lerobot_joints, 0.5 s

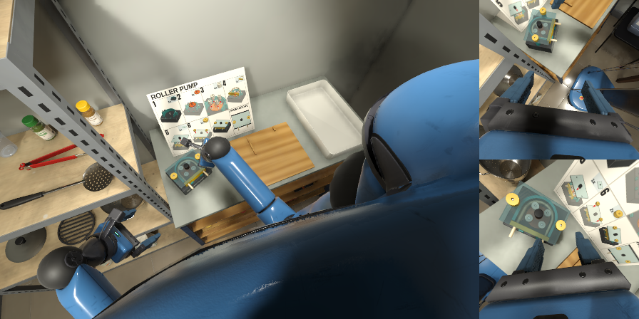R joints -14 -2 108 0 -75 138, 517 -104 164, 49 13 -86, 74 -58 34, 62. L joints 14 -23 141 34 -102 107, 336 155 255, 32 -48 -82, -92 -36 -15, 94. Torso joints 845. Camera 87 -31 912, 41 -22 -88, -48 -88 0
{"right_j1.pos": -14.3, "right_j2.pos": -2.4, "right_j3.pos": 108.2, "right_j4.pos": 0.1, "right_j5.pos": -75.3, "right_j6.pos": 137.9, "right_grip.pos": 66, "left_j1.pos": 14.0, "left_j2.pos": -23.0, "left_j3.pos": 141.2, "left_j4.pos": 33.6, "left_j5.pos": -102.5, "left_j6.pos": 106.6, "left_grip.pos": 100, "t1.pos": 845.0}

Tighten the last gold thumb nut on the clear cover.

{"right_j1.pos": -14.4, "right_j2.pos": -10.0, "right_j3.pos": 112.7, "right_j4.pos": -0.1, "right_j5.pos": -62.7, "right_j6.pos": 139.3, "right_grip.pos": 63, "left_j1.pos": 14.0, "left_j2.pos": -22.9, "left_j3.pos": 141.2, "left_j4.pos": 33.5, "left_j5.pos": -102.5, "left_j6.pos": 106.6, "left_grip.pos": 100, "t1.pos": 845.0}
